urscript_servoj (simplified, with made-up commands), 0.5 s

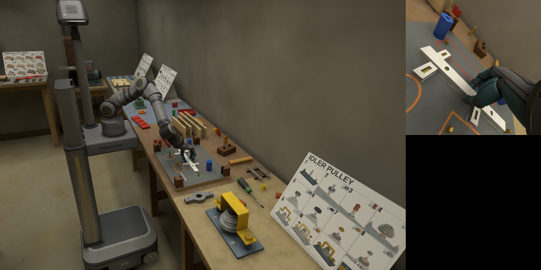R joints 32 52 -42 91 86 61 -114, 375 -390 37, 3 -1 -100, 100 0 3, 17, tips 12 24 105, 17 53 105, 3 53 106. Torso joints 582. Base. Camera -92 -1558 765, 39 82 -42, 91 -42 2
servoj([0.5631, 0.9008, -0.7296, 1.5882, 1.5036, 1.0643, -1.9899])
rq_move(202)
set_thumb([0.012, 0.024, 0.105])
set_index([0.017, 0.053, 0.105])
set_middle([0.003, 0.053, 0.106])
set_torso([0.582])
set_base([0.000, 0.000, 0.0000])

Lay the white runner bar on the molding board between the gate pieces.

servoj([0.5626, 0.9000, -0.7295, 1.5893, 1.5036, 1.0639, -1.9902])
rq_move(139)
set_thumb([0.013, 0.014, 0.105])
set_index([0.017, 0.064, 0.105])
set_middle([0.003, 0.064, 0.106])
set_base([0.000, 0.000, -0.0001])
